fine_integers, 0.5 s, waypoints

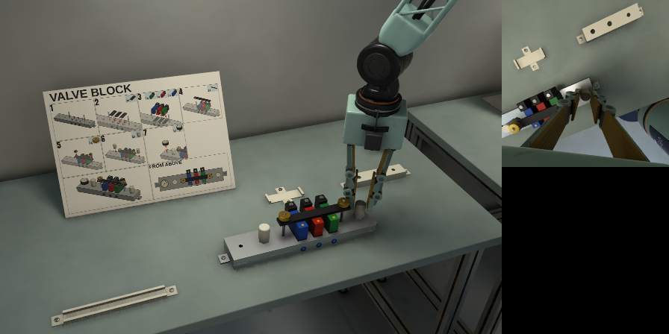R 371 -432 86, 0 1 -100, -85 52 0, 29. Camera 928 338 823, -28 -76 -58, -94 34 1
37148,-43161,8649,-15346,27384,90,2858

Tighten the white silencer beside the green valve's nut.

37148,-43161,8649,-15226,27450,89,0
